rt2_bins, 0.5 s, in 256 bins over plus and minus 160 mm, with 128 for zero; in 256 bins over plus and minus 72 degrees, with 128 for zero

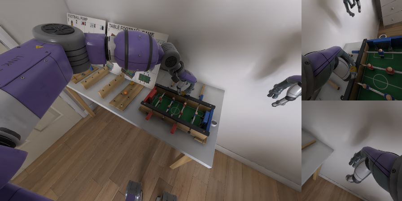R 541 -393 930, 0 0 -100, 96 -27 0, 34, tips 15 22 124, 23 72 126, 6 72 126, -10 40 66. L 559 -56 863, 1 0 -100, -46 89 0, 19, tips 17 -30 124, 24 -63 126, 6 -63 125, -10 -41 59. Base. Head 14 52. Camera 178 19 1236, 60 15 -78, 25 -97 0

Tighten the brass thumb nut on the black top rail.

0 128 128 128 128 128 128 164 128 128 128 128 128 128 128 128 128 128 128 128 128 127 128 128 129 180 178 128 133 128 128 124 128 128 123 128 128 128 128 128 128 128 128 128
